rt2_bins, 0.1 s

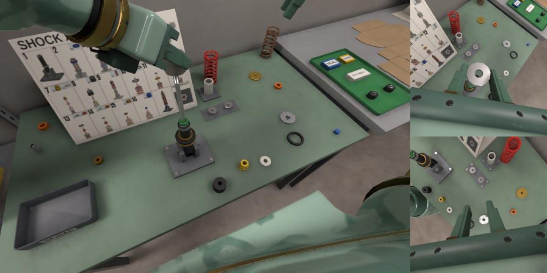R 527 -393 359, 15 30 -94, 88 -48 -1, 28. L 439 -85 367, 36 -60 -72, -85 -52 0, 39. Camera 163 -27 544, 50 -21 -84, -39 -92 0

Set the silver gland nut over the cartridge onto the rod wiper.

0 128 128 128 128 128 128 189 128 128 122 128 128 128 187
